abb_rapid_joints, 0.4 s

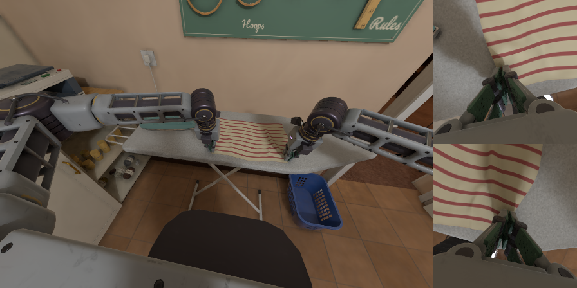R joints 86 61 -86 121 -103 82 -121, 524 -208 903, 25 5 -97, 3 -100 -4, 2. L joints 92 46 -93 118 -103 82 -105, 520 106 902, 26 -4 -97, 1 -100 4, 3. Torso joints 254. Camera 102 13 1344, 69 12 -71, 17 -99 0
T_ROB_R: MoveAbsJ [85.8,61.0,-85.9,121.3,-102.9,82.0,-120.6], vmax, fine, tool0;
T_ROB_R: g_MoveTo 2.1;
T_ROB_L: MoveAbsJ [92.0,45.7,-92.7,118.3,-103.0,81.9,-105.2], vmax, fine, tool0;
T_ROB_L: g_MoveTo 2.6;
Set_torso [254.0];

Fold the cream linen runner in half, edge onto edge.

T_ROB_R: MoveAbsJ [87.5,61.5,-84.8,122.7,-101.5,84.8,-119.7], vmax, fine, tool0;
T_ROB_R: g_MoveTo 5.3;
T_ROB_L: MoveAbsJ [93.7,45.8,-91.6,119.4,-101.1,84.6,-104.4], vmax, fine, tool0;
T_ROB_L: g_MoveTo 5.6;
